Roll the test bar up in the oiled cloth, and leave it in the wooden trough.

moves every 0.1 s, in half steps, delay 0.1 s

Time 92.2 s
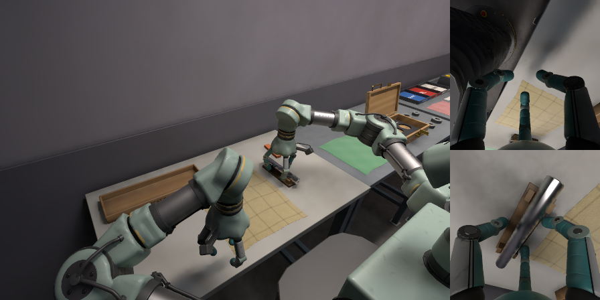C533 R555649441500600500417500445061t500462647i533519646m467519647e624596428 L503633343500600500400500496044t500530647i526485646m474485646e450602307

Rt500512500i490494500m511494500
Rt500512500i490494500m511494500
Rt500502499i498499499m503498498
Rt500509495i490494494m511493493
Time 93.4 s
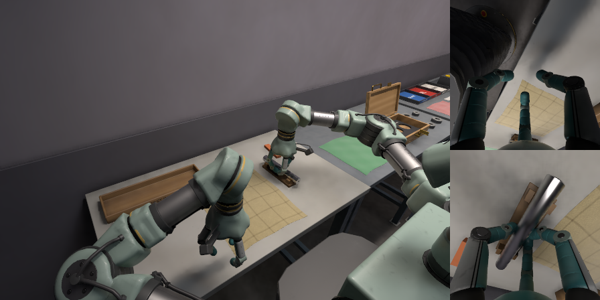C533 R555650441500600500417499445014t500477646i507509640m495509641e624597428 L503633343500600500400500496044t500530647i526485646m474485646e450602307

Rt500532481i484482485m516480483
hold
R500492497
R500488497t500531481i485481485
hold
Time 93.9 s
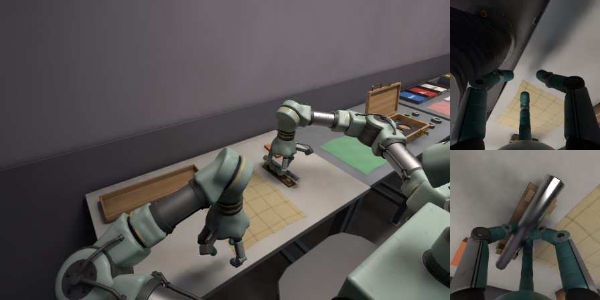C533 R555650441500600500417499445013t500477646i507509640m495509641e624597428 L503633343500600500400500496044t500530647i526485646m474485646e450602307

Rm515479484
hold
hold
R500490497i486481486m514479484
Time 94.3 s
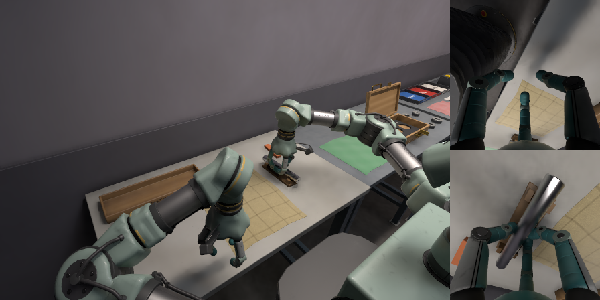C533 R555649441500600499417499445013t500477646i507509640m495509641e624596428 L503633343500600500400500496044t500530647i526485646m474485646e450602307

R500488497
R500486497
R500484497
R500480497t500532481i487480487m513479485
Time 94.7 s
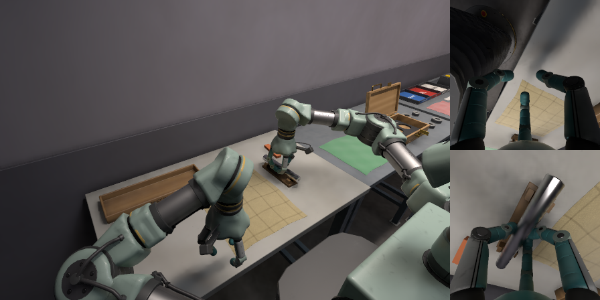C533 R555648441500600499417499445013t500477646i507508640m495509641e624596428 L503633343500600500400500496044t500530647i526485646m474485646e450602307

R502478499
R503480498
R503482498
Rt500532480i488480487m512478485
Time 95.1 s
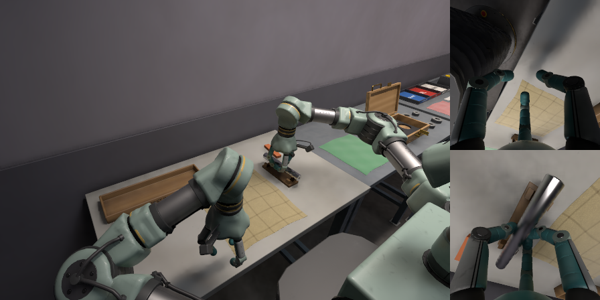C533 R555646442500600499417499445013t500477646i507508640m495509641e624595428 L503633343500600500400500496044t500530647i526485646m474485646e450602307

R500486497
hold
Ri489480488m511478486
hold
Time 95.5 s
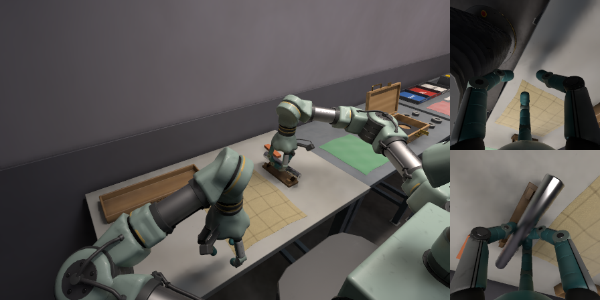C533 R555645442500600499417499445013t500476646i507508640m495508641e624594428 L503633343500600500400500496044t500530647i526485646m474485646e450602307

hold
hold
Rt500533480i490480489m510478487
R500496497
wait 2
Rt500534479i492480489
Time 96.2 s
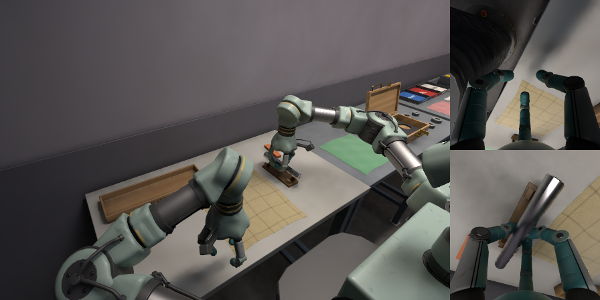C533 R555645442500600499417499445013t500476646i507508641m494508641e624594428 L503633343500600500400500496044t500530647i526485646m474485646e450602307

hold
R503494498m509478487
hold
R500492497
R498488494i493479490m508477488
R496484491
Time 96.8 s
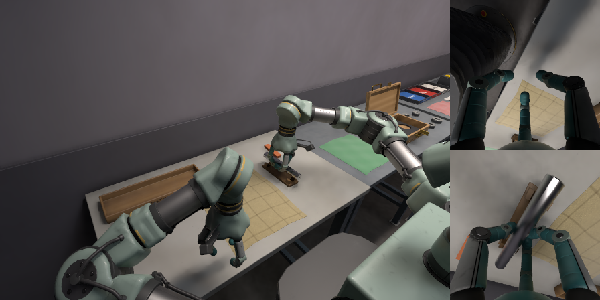C533 R555646442500600499417499445013t500476646i507508641m494508641e624594428 L503633343500600500400500496044t500530647i526485646m474485646e450602307

R492480489
R491480487
R489482488
R488484487502498499500i494479490m507477488
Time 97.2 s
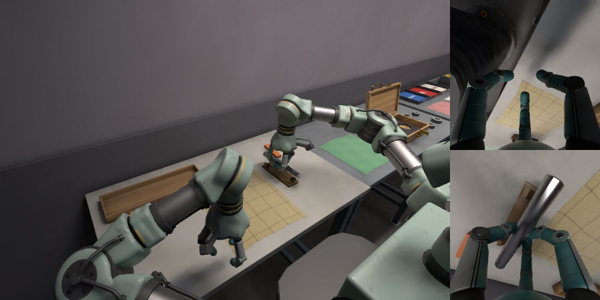C533 R553644440500600499417499445013t500476646i507507641m494508641e622593428 L503633343500600500400500496044t500530647i526485646m474485646e450602307

R488486487502496499500
R485490483502492499500
R486492481500490500500t500534478i495479491m506477489
R485494479501488502500
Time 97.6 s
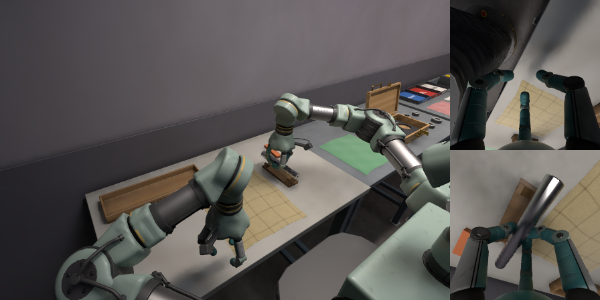C533 R551643438500600500418500442013t500476646i507507641m494507641e620592428 L503633343500600500400500496044t500530647i526485646m474485646e450602307

R485492476501486502500
R484492475500486500500
R480492472500484500500
R480492472500484500500
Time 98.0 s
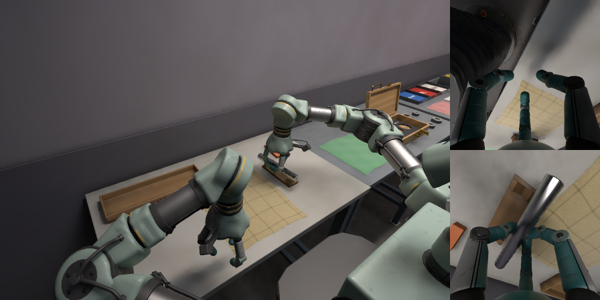C533 R549643435500600500422500437013t500476646i507507641m494507641e619592427 L503633343500600500400500496044t500530647i526485646m474485646e450602307

R482492471500484500500
R483492470500484500500
R482492471500484500500
R480492470502482499500
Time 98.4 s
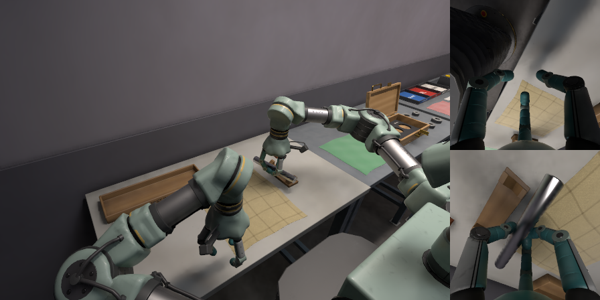C533 R545642431500600500429500430013t500476646i507507641m494507641e615592427 L503633343500600500400500496044t500530647i526485646m474485646e450602307

R479492468502482499500
R479492468500482500500
R480494470501482502500
R483494473501480502500
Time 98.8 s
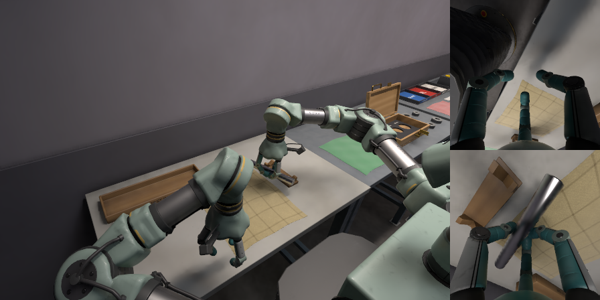C533 R542642426500600500436500423013t500476646i507507641m494507641e612591426 L503633343500600500400500496044t500530647i526485646m474485646e450602307

R484496472500480500500
R483494470500476500500
R485496469500474500500
R488496469500472500500
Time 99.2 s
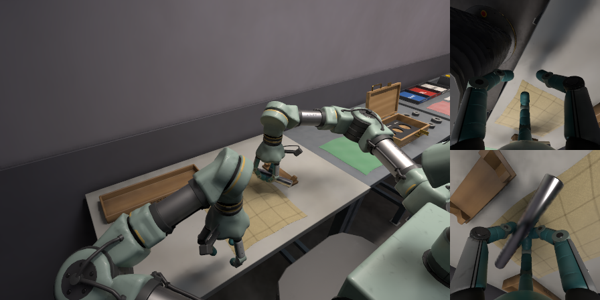C533 R539643421500600500446500416013t500476646i507507641m494507641e608591426 L503633343500600500400500496044t500530647i526485646m474485646e450602307

R489496468500470500500
R489494468500470500500 L503498498
R489494468501470502500
R491494467501470502500
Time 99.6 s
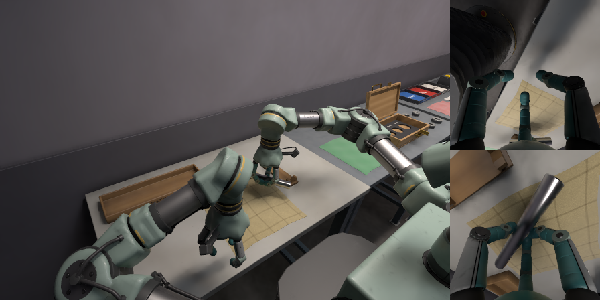C533 R536643416500600499461500408013t500476646i507507641m494507641e606590425 L503633343500600500400500496044t500530647i526485646m474485646e450602307

R493496466501468502500t500535477i496479491m506478490
R491496467500470500500
R492496469500470500500
R492496469500470500500
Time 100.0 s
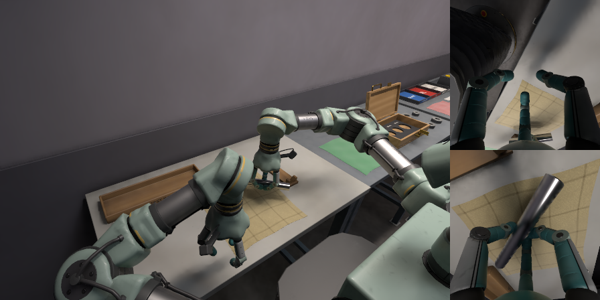C533 R534643411499600500478500402013t500476646i507507641m494507641e604590425 L503633343500600500400500496044t500530647i526485646m474485646e450602307

R495496469500470500500
R495498469500470500500
R495498469500472500500
R495498469501472502500
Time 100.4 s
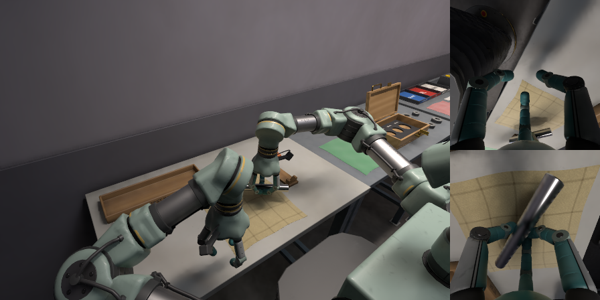C533 R533644406500600499497499400013t500476646i507507641m494507641e600589424 L503633343500600500400500496044t500530647i526485646m474485646e450602307

R496496471501472502500
R497496472501472502500
R497496472500474500500
R497496475500474500500
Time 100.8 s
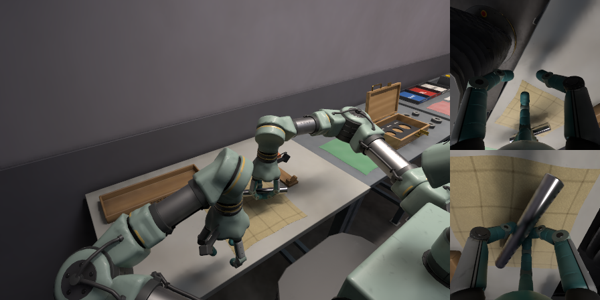C533 R532644402500600500512500401013t500476646i507507641m494507641e599589423 L503633343500600500400500496044t500530647i526485646m474485646e450602307

R497494472500474500500
R497494472500476500500
R500494473500476500500
R501496474501478502500
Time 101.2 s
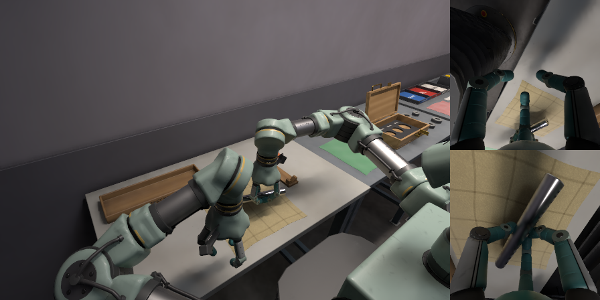C533 R531645397500600499527499404013t500476646i507507641m494507641e597589422 L503633343500600500400500496044t500530647i526485646m474485646e450602307

R501498474501480502500
R500500476501482502500
R498502477500482500500t500536476i497479492
R499504478500484500500
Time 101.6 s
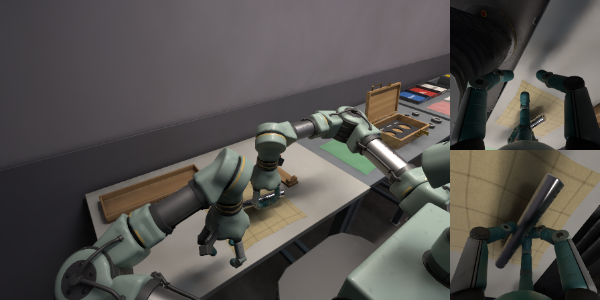C533 R531645393500600500538500408013t500476646i507507641m494507641e595589422 L503633343500600500400500496044t500530647i526485646m474485646e450602307

R500506480500484500500
R502506479500486500500
R501506482501486502500
R501504482501488502500
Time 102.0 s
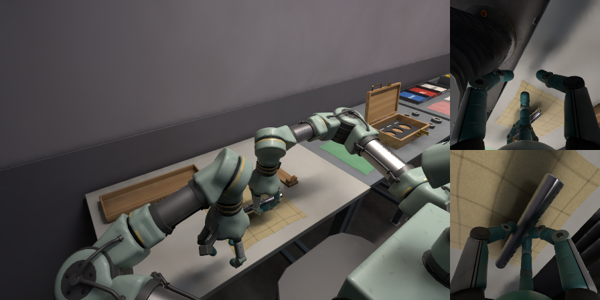C533 R530648389500600499548499412013t500476646i507507641m494507641e593590421 L503633343500600500400500496044t500530647i526485646m474485646e450602307

R499504486501488502500
R502502489500492500500
hold
R502496496500498500500
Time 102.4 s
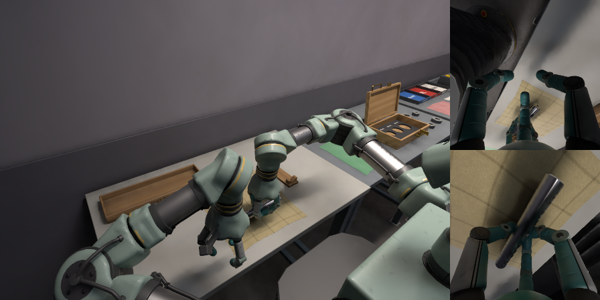C533 R530649387500600500553500415013t500476646i507507641m494507641e592590421 L503633343500600500400500496044t500530647i526485646m474485646e450602307

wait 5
R504492499
hold
hold
R503496500
R502500499
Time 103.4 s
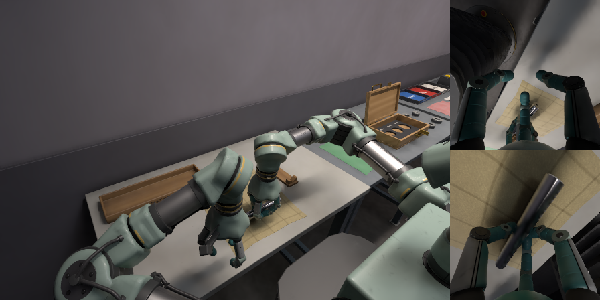C533 R530649387500600499554499416013t500476646i507507641m494507641e592590421 L503633343500600500400500496044t500530647i526485646m474485646e450602307

R502504499
R503506498
hold
hold
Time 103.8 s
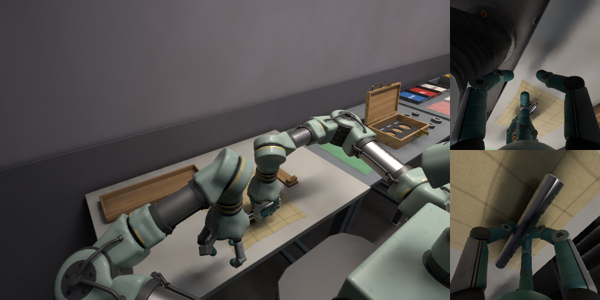C533 R530651387500600500554500416013t500476646i507507641m494507641e591592421 L503633343500600500400500496044t500530647i526485646m474485646e450602307

hold
hold
R503496500
R503498500
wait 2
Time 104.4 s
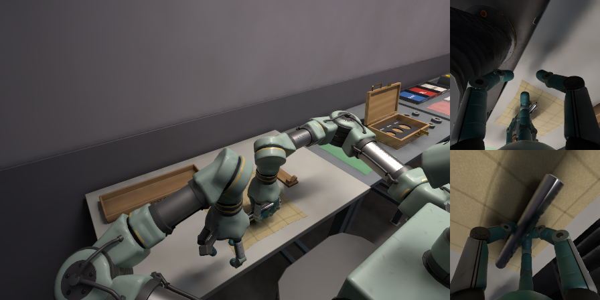C533 R530652387500600499554500416013t500476646i507507641m494507641e592592421 L503633343500600500400500496044t500530647i526485646m474485646e450602307

R502494499
R502494499
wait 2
R503496500
R504500499
hold
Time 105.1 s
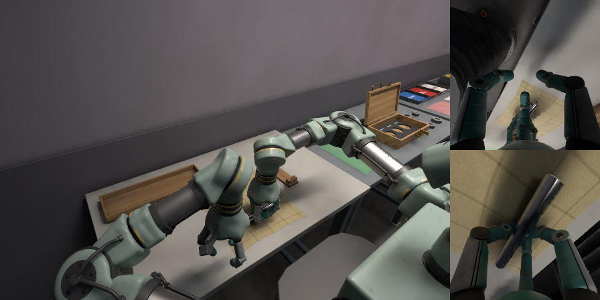C533 R530652387500600499554500416013t500476646i507507641m494507641e592592421 L503633343500600500400500496044t500530647i526485646m474485646e450602307

hold
Rt500533482i478485481m522483479
hold
hold
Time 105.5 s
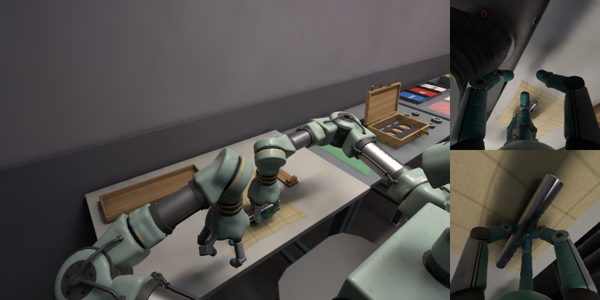C533 R530653387500600500554500416013t500477646i506509641m495509641e592593421 L503633343500600500400500496044t500530647i526485646m474485646e450602307

R503498500
R503500500
hold
hold
R502500499t500530484i481485484m520485483
